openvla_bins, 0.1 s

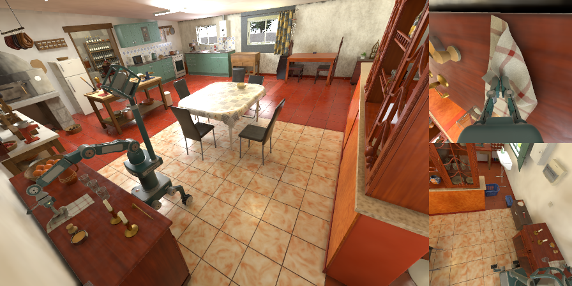R -1057 469 1194, 48 84 25, -75 25 61, 2. Base. Camera 1000, -10 -82 -56

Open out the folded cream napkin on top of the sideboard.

122 125 125 124 103 130 0 128 128 128
